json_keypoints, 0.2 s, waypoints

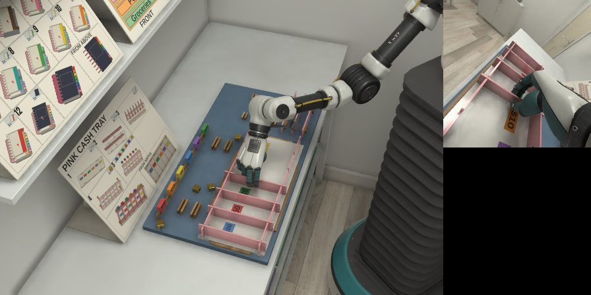R 609 -204 58, 7 5 -100, 77 63 8, 10, tips 15 34 124, 24 59 125, 7 60 125, -10 42 56, -22 42 51. Base. Camera 1239 682 1261, -36 -62 -70, -85 52 -2
{"arm": {"points": [600.4, -209.9, 178.0, 597.1, -213.9, 57.2, 620.5, -194.7, 59.7], "thumb": [14.6, 34.1, 124.1], "index": [24.0, 59.3, 125.2], "middle": [6.8, 59.6, 125.1], "ring": [-10.5, 42.4, 56.1], "little": [-21.9, 41.5, 50.7]}, "base": [0.0, 0.0, 0.000]}

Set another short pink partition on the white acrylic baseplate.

{"arm": {"points": [600.6, -209.8, 180.8, 597.0, -214.1, 59.9, 621.3, -194.2, 62.6], "thumb": [14.7, 34.1, 124.1], "index": [24.0, 60.2, 125.2], "middle": [6.8, 60.0, 125.2], "ring": [-10.5, 40.5, 62.0], "little": [-21.5, 39.9, 55.3]}, "base": [-0.1, -0.1, 0.000]}
